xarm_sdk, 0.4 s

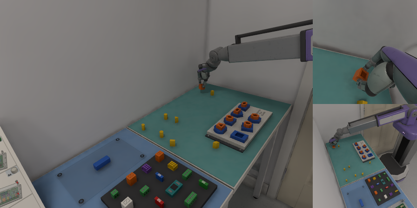R 857 -252 799, 0 1 -100, 87 -49 0, 4, tips 15 30 121, 16 66 123, 7 32 74, -8 28 68, -17 30 59. Base. Camera 280 704 1272, 63 -62 -47, -72 -69 -6
arm.set_servo_cartesian([857.2, -251.9, 799.5, -179.9, -0.3, 61.0])
arm.set_gripper_position(38)
arm.move_thumb(15.3, 30.1, 121.4)
arm.move_index(15.6, 66.5, 122.6)
arm.move_middle(6.8, 32.1, 74.1)
arm.move_ring(-8.0, 28.2, 67.8)
arm.move_little(-16.7, 30.1, 58.8)
base.move(0.0, 0.0, 0.0)

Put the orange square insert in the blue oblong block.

arm.set_servo_cartesian([803.9, -211.5, 829.9, -180.0, 0.1, 52.5])
arm.set_gripper_position(0)
arm.move_thumb(16.8, 48.0, 114.4)
arm.move_index(18.1, 47.8, 117.8)
arm.move_middle(6.8, 32.1, 71.1)
arm.move_ring(-8.0, 28.2, 63.9)
arm.move_little(-16.7, 31.1, 56.8)
base.move(0.0, -0.2, 0.0)
